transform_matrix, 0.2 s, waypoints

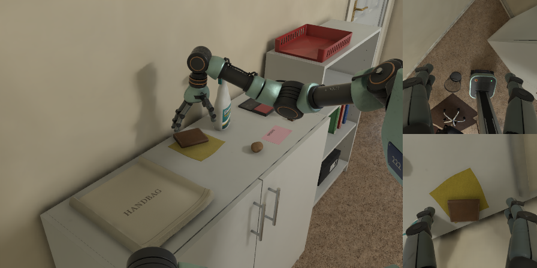R 534 -591 122, 8 -5 -100, 93 37 5, 126, tips 0 -75 146, 12 74 147, -12 74 147. L 657 237 125, 0 0 -100, 0 -100 0, 126, tips 0 75 145, 12 -74 147, -12 -74 147. Camera 623 556 778, -8 -85 -52, -99 10 0
right matrix: -0.367 0.927 0.075 0.534 0.927 0.371 -0.051 -0.591 -0.075 0.051 -0.996 0.122; gripper: 0.126; thumb: 0.000 -0.075 0.146; index: 0.012 0.074 0.147; middle: -0.012 0.074 0.147
left matrix: 1.000 -0.001 -0.002 0.657 -0.001 -1.000 0.003 0.237 -0.002 -0.003 -1.000 0.125; gripper: 0.126; thumb: 0.000 0.075 0.145; index: 0.012 -0.074 0.147; middle: -0.012 -0.074 0.147

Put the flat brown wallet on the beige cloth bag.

right matrix: -0.365 0.928 0.078 0.533 0.927 0.370 -0.061 -0.592 -0.085 0.050 -0.995 0.122
left matrix: 1.000 -0.001 -0.001 0.657 -0.001 -1.000 0.002 0.237 -0.001 -0.002 -1.000 0.125
